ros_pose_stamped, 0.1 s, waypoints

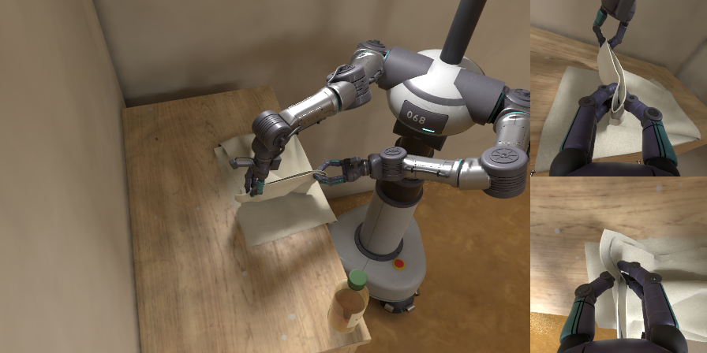R 500 -252 978, 27 -12 -95, -62 -78 -8, 0, tips 0 -4 96, 8 4 97, -8 3 97. L 377 -149 974, 55 -82 -16, -78 -58 25, 0, tips 0 5 97, 8 -5 99, -8 -3 97. Camera 1003 78 1790, -54 -32 -78, -51 86 0
right_pose: {position: {x: 0.5002, y: -0.2517, z: 0.9782}, orientation: {x: 0.932, y: -0.331, z: 0.150, w: 0.009}}
right_gripper: {position: 0.0000}
right_thumb: {thumb_x: 0.0000, thumb_y: -0.0038, thumb_z: 0.0961}
right_index: {index_x: 0.0076, index_y: 0.0040, index_z: 0.0966}
right_middle: {middle_x: -0.0076, middle_y: 0.0033, middle_z: 0.0967}
left_pose: {position: {x: 0.3773, y: -0.1492, z: 0.9742}, orientation: {x: 0.713, y: -0.268, z: 0.528, w: 0.374}}
left_gripper: {position: 0.0000}
left_thumb: {thumb_x: 0.0000, thumb_y: 0.0051, thumb_z: 0.0971}
left_index: {index_x: 0.0076, index_y: -0.0046, index_z: 0.0989}
left_middle: {middle_x: -0.0076, middle_y: -0.0026, middle_z: 0.0973}

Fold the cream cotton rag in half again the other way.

right_pose: {position: {x: 0.4730, y: -0.2854, z: 1.0259}, orientation: {x: 0.932, y: -0.331, z: 0.146, w: 0.007}}
right_thumb: {thumb_x: 0.0000, thumb_y: 0.0239, thumb_z: 0.0718}
right_index: {index_x: 0.0076, index_y: -0.0190, index_z: 0.0811}
right_middle: {middle_x: -0.0076, middle_y: -0.0195, middle_z: 0.0804}
left_pose: {position: {x: 0.3486, y: -0.1826, z: 1.0223}, orientation: {x: 0.722, y: -0.261, z: 0.523, w: 0.370}}
left_thumb: {thumb_x: 0.0000, thumb_y: -0.0254, thumb_z: 0.0709}
left_index: {index_x: 0.0076, index_y: 0.0232, index_z: 0.0796}
left_middle: {middle_x: -0.0076, middle_y: 0.0224, middle_z: 0.0803}
